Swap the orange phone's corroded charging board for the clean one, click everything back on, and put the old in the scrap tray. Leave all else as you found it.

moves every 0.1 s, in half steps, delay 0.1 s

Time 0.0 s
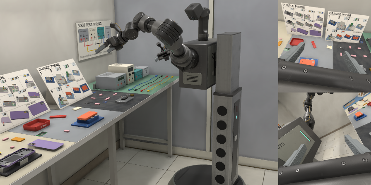C514 R540580819484507401409538517110e601614902 L446554709422553534546510588110e531525633

hold
B500500505
B500500518
L501500498 B500500536
R499500496 B500500552
B500500562
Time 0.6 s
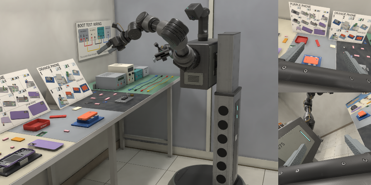C514 R535580812493507400408538509110e588614900 L451554694419553527537510592110e543525626

L501500496 B500500567
B500500566
B500500559
B500500546
B500500530
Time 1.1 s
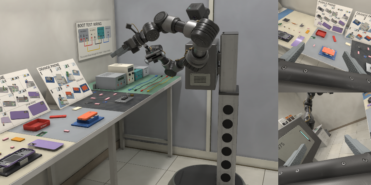C514 R525580796514507401408538490110e561614894 L468554663416552510518510598110e569526616

L499500504
R501500504 L498500507
hold
hold
hold
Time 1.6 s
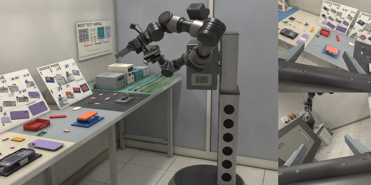C514 R524580794517507402409538486110e554614892 L471554659415553507514510598110e576525615

R498500501500500500460
R489506511500500500460
R474512528500500500460
R456520545500500500460
R440526560500500500460
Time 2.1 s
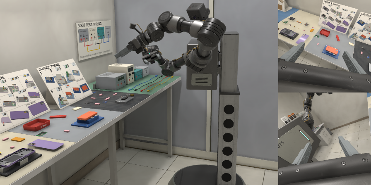C514 R519582799517507402409538486063e555612894 L471554659415553507514510598110e576525615

R430532571502502499467
R425536576504504499500
R426538580507504496500
R426538580509506495500e483418523
R424540581513510494500e484402525
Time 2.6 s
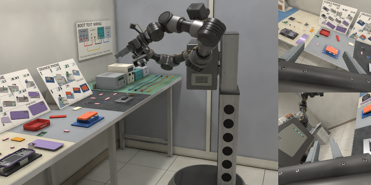C514 R502591816516509402409540489030e554602898 L471554659415553507514510598110e576525615

R425544582516512491500e479398514
R427548584522516488500e474404503
R433548582527520486500e476414494
R440546578529522486500e479426491
R449544572531522485500
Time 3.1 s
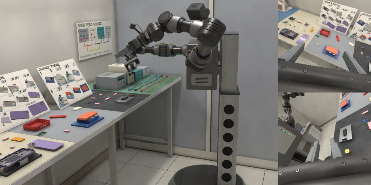C514 R482603839503527404414550512030e547575900 L471554659415553507514510598110e576525615

R459540563531522483500
R465538555531522483500
R472538549531524483500
R479536545531524483500e504480501
R485534543531522483500e505478503
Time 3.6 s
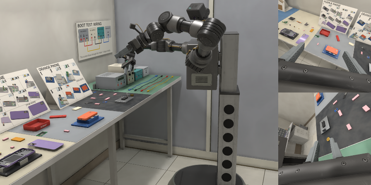C514 R474613854490552415427554542030e545567898 L470554659415553507514510598110e576525614

R486530539531522483500
R491532536531522483500
R492530533531522483500
R496530532529522484500
R500528529529522484500
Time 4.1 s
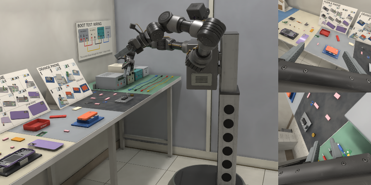C514 R471621863484574435446549569030e545563898 L471554659415553507514510598110e576525615

R503528526529522484500e504480501
R502528524531522483500
R504526522531522485500
R505524519529522486500
R507526519529522484500e486482485
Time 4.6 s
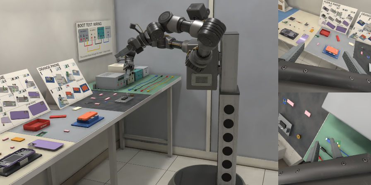C514 R472629870485590460468534588030e544559897 L471554658415553507514510598110e576525615

R507526517528522482500e480476479
R506524513531522483500e473470470
R505524511531522483500e473476468
R505522511529522484500e467480461
R505522511527522484500e464486458
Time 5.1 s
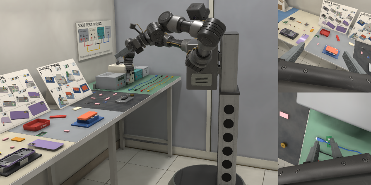C514 R474635873494599487491513599030e538553889 L471554658415553507514510598110e576525615

R504520507524518487500e466488459
R503518503518512491500e475496469
R503518503509506495500e486508485
R502516501503502497500
R501510502
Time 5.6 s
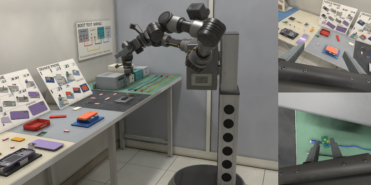C514 R474640874500600500501500600030e533553883 L471554658415553507514510598110e576525615

hold
hold
hold
hold
R498512499
R495526497
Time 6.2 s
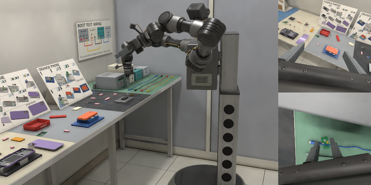C514 R474640874500600500501500600030e532554883 L471554659415553507514510598110e576525615

R495534497501500502500
R498532499
R499524498
R500516500
R500508500
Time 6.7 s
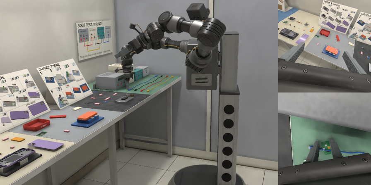C514 R473648874500600500501500600030e531559882 L471554659415553507514510598110e576525615

R500504500
R500504500500500500497
hold
hold
R501504502500500500497
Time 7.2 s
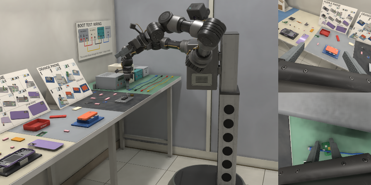C514 R473648874500600500501500600027e531559882 L471554658415553507514510598110e576525615

hold
R501504502500500500497
hold
R500504500500500500497
hold
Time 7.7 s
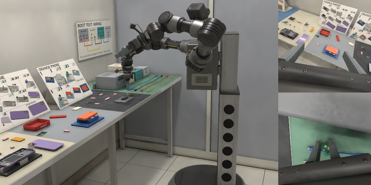C514 R473648874500600500501500600022e531559883 L471554659415553507514510598110e576525615

hold
hold
hold
R500502500500500500490
R500500500500502500490
R498500501500504500490
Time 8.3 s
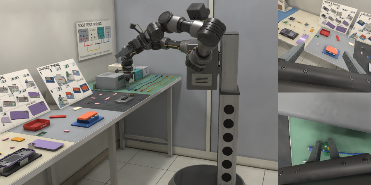C514 R473648874500600500501500600022e531559883 L471554659415553507514510598110e576525615

R495500503500510500500
R491498506500516500500
R491498511500520500500
R489500513500524500500
R487500514500526500500
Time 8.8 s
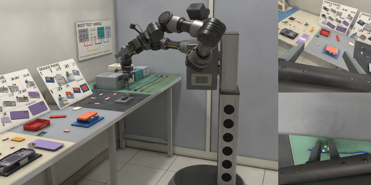C514 R471648876500600500516500599021e530560881 L471554659415553507514510598110e576525615

R487500514500526500500
R487500514500526500500
R489500513500524500500
R491500511500518500500
R495500505500512500500
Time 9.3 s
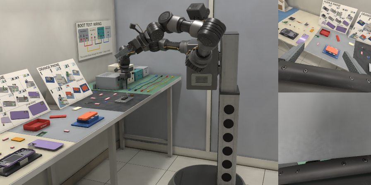C514 R468648879500600500536500593021e527562878 L471554659415553507514510598110e576525615

R497498503
hold
R500498500500502500500
R501500502
hold
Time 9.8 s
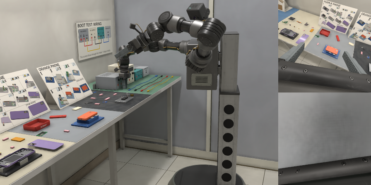C514 R468648880500600500540500592021e527562878 L471554659415553507514510598110e576525615

hold
R500486500
R501470496502498501500e508470506
R509450481503498505500e519448518
R521442461504498507500
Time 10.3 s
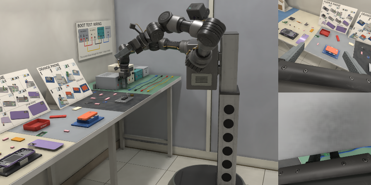C514 R468643878498600501539500592021e529557879 L470554659415553507514510598110e576525615

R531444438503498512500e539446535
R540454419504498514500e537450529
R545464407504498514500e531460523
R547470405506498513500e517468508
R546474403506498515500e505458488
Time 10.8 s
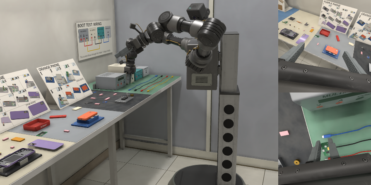C514 R478631858486599505537500593021e537545886 L471554659415553507514510598110e576525615

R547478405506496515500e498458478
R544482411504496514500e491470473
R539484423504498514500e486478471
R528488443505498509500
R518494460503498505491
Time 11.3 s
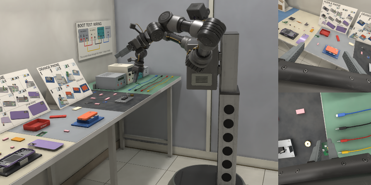C514 R489626837474596510535500594012e535537879 L471554659415553507514510598110e576525615

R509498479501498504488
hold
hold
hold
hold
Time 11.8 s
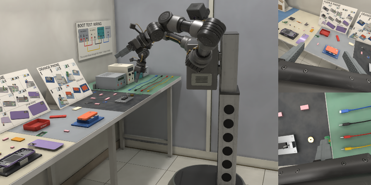C514 R490626835472595510534500594000e534536877 L471554659415553507514510598110e576525615

hold
hold
R500500500499496498540
R502502499501490498540
R502504499503480495540
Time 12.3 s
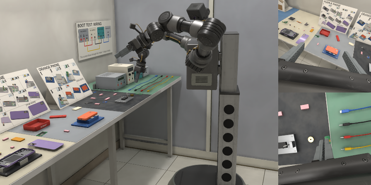C514 R490626835472596510531500595017e534537878 L471554659415553507514510598110e576525615

R504508499503472495540
R504508499502468493528
R504508499502464493500
R504508499502462493500
R504510499504464493500
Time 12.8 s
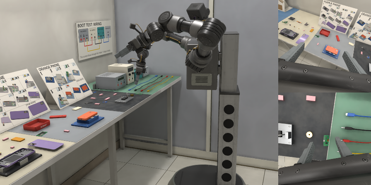C514 R491628834476597504502496600060e535539880 L471554659415553507514510598110e576525615

R504510499504464493500
R504510499502464493500e503500503
R504510501502462493500
R504508501504464493500
R504508501504464493500
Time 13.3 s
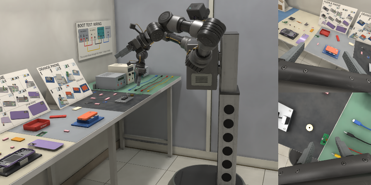C514 R492631834482598501469493595060e535539881 L471554659415553507514510598110e576525615

R504510499502464493500
R504510501502464493500
R504510501504464493500
R502510501504464493500
R504510499504462491500
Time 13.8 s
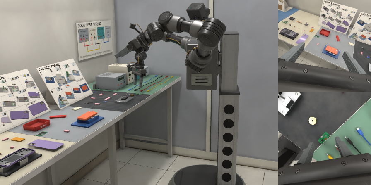C514 R493634834488599499440494579060e534540880 L471554659415553507514510598110e576525615

R504510499502462491500
R504510499502462493500
R502510501502464493500e492496488
R502510501504464493500
R502508501504466493500
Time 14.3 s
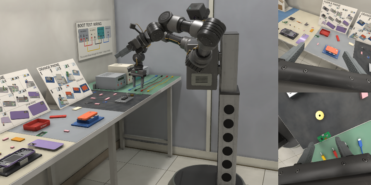C514 R493636834496600499416497555060e532540877 L471554659415553507514510598110e576525615

R504510499502466493500
R502510499503472495500
R501512502501480498500
R501514502
R501514502
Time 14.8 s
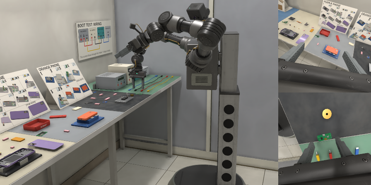C514 R494639834499600500407499536060e530541875 L471554659415553507514510598110e576525615

R500510500500500500500
hold
hold
hold
R502512499
R502524499499500498500
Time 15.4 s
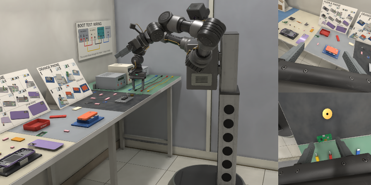C514 R494641834499600500407499536060e530543875 L471554659415553507514510598110e576525615

R502532501
R500530500
R500524500
R500516500
R500508500
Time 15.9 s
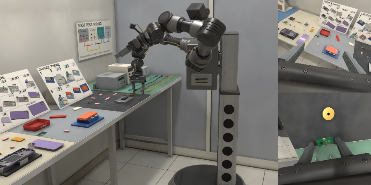C514 R494648834501600500407500536060e528548875 L471554659415553507514510598110e576525615

R500504500
R500502500
R500502500500500500497
hold
hold
R502502501500500500497
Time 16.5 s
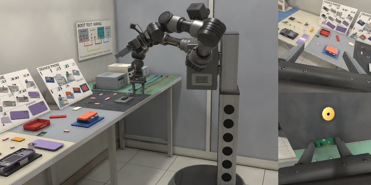C514 R494648834500600500407500536057e528548875 L471554659415553507514510598110e576525615

hold
R502502501500500500497
hold
R500502500499500498497
hold
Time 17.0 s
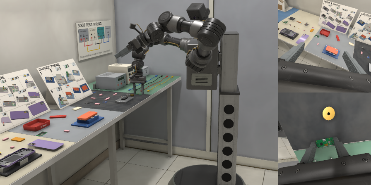C514 R494648834500600500407500536048e528548875 L471554659415553507514510598110e576525615

R498502501500498500497
hold
R498502501500500500500
hold
hold
R500492500500500500490
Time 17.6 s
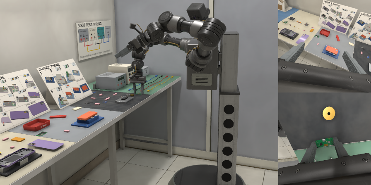C514 R494648834500600500406500535048e528548875 L471554659415553507514510598110e576525615

R500480500
R500462500503500505500
R504450499505500511500
R516444491509500518500e518448499
R529448486511500524500
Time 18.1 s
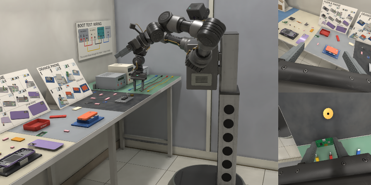C514 R495640834495600502407494535048e530543876 L471554659415553507514510598110e576525615

R537456484513500525500
R535468484510500520500
R527480486506500515500
R518488491505500509500
R509494495503500505500
